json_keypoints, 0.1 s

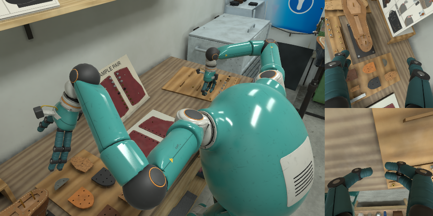R 418 -239 881, 0 1 -100, 29 -96 -1, 24, tips 0 -21 130, 12 20 131, -12 20 130. L 244 625 1129, 20 54 -82, 98 -7 19, 126, tips 0 75 145, 12 -74 147, -12 -74 147. Base. Camera -338 676 1611, 64 -50 -58, -62 -79 0
{"right": {"points": [417.7, -239.4, 1000.5, 411.8, -217.5, 880.6, 424.4, -259.7, 880.4], "thumb": [0.0, -21.4, 129.9], "index": [11.5, 19.9, 130.8], "middle": [-11.5, 19.6, 130.5]}, "left": {"points": [220.0, 560.6, 1227.7, 315.1, 620.1, 1143.1, 172.0, 630.2, 1115.5], "thumb": [0.0, 75.1, 145.4], "index": [11.5, -74.1, 146.5], "middle": [-11.5, -74.1, 146.5]}, "base": [0.0, 0.0, 0.000]}

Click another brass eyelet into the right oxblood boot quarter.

{"right": {"points": [416.3, -260.4, 986.5, 409.5, -240.0, 866.5, 422.9, -281.5, 866.5], "index": [11.5, 20.0, 130.8], "middle": [-11.5, 19.7, 130.4]}, "left": {"points": [220.3, 560.8, 1227.7, 315.4, 620.4, 1143.1, 172.2, 630.4, 1115.6]}, "base": [0.1, -0.2, 0.000]}
